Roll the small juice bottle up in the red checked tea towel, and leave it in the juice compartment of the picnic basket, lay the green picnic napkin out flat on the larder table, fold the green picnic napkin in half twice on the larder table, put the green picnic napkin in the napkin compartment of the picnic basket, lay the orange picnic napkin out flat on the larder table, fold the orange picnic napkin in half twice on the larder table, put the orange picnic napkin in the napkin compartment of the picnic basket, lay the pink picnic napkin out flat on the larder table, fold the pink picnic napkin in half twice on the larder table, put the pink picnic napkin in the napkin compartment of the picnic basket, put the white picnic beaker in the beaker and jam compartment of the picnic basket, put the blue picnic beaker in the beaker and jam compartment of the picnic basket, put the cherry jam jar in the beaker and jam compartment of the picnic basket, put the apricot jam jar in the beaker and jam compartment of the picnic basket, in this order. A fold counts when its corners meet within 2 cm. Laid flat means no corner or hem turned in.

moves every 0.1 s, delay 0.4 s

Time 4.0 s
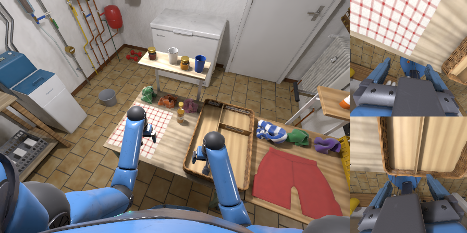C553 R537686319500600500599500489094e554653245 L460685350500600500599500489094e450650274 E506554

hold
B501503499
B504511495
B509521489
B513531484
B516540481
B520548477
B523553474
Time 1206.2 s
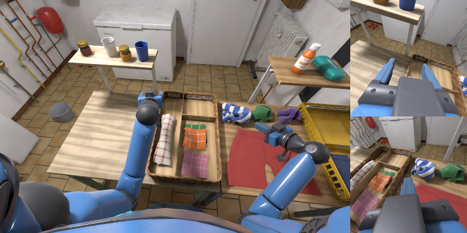C553 R594647349465550579592500540000e563651252 L474629383494547588600500507074e454650272 E506554

Re508517508 Le506515515
Re509517509 Le506515515
R500499500e509517509 Le506514516
Re509517510 Le506514516
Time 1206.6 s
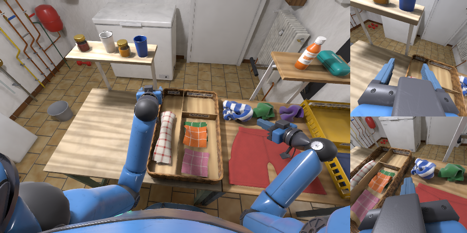C553 R594640349465550579592500540000e566650254 L474621383494547588600500507074e456648276 E506554

Re510516510 Le506513516
Re510516510 Le506513516
Re510516510 Le506512517
R500500500e510515510 Le507512517
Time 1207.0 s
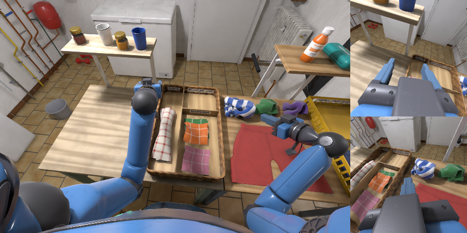C553 R594631349465550579592500540000e569649257 L474613383494547588600500507074e458646283 E506554

Re510514510 L500500500e506510516
Re509512509 Le505509513
Re507509507 L500500500e504507511
Re505507505 Le503505508
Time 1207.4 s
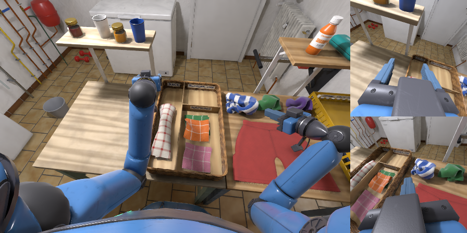C553 R594621349465550579592500540000e575648263 L474602383494547588600500507074e462643292 E506554

Re504505504 Le502504506
R500502501 L500503501
hold
hold
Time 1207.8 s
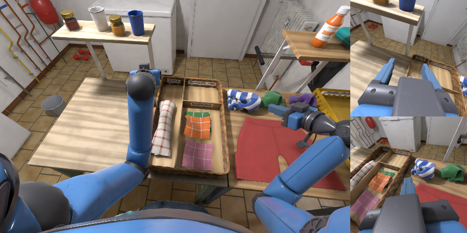C553 R594615350465550579592500540000e578646266 L474597383494546588600500507074e464640296 E506554

L500502504
L500502504499500500500
L501502505500500500500
hold
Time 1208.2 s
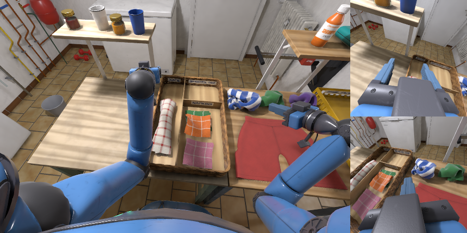C553 R594614350465550579592500540000e579646268 L474595383494546589600500507074e464640299 E506554

hold
L500500504
L500496504
L500493504
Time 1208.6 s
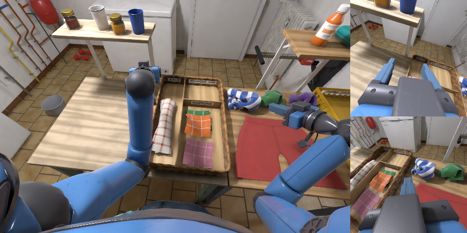C553 R594614350465550579592500540000e579646268 L474594383494546589600500507074e465640299 E506554

L500493501
hold
hold
L500500499
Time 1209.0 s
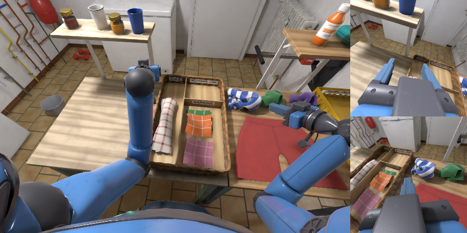C553 R594614349465550579592500540000e579646267 L474593383494546588600500507074e465639299 E506554

hold
L500500501 E502496
E511480
E522459
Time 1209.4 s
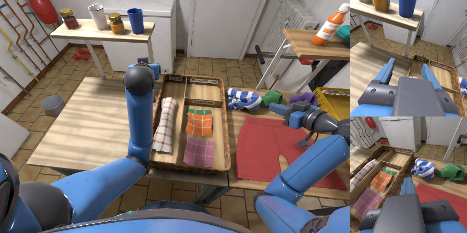C553 R594614350465550579592500540000e579646267 L474592383494546589600500507074e466638301 E506554

E528447
E523456
hold
hold
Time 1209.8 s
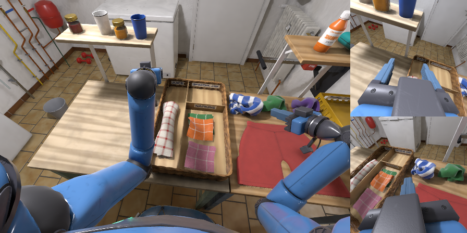C549 R599615345468550580593500537000e580647262 L479593383497546589600500503074e468639301 E508550

hold
hold
hold
hold
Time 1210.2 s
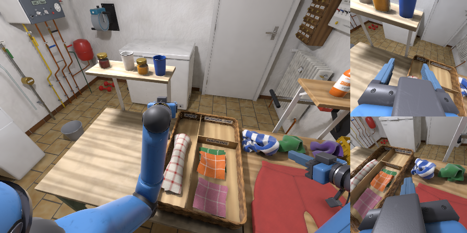C541 R607618334475550583596500529000e582649254 L491595382504546589600500495074e473641301 E513541

hold
R500496500e500497500 L500497500e500497500
R500489500e500489500 L500489500e500490500
R500482499e500482500 L500482499e500482500
R499479499e500480500 L499479499e500480499
R499481500e499481499 L499482499e499482498
R500488500e499487499 L500488500e499488498
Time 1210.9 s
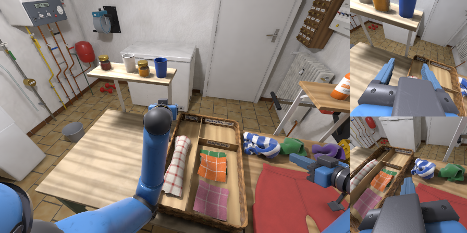C540 R607618334475550583596500529000e582649254 L491595382504546589600500495074e473641301 E513541

hold
hold
hold
hold
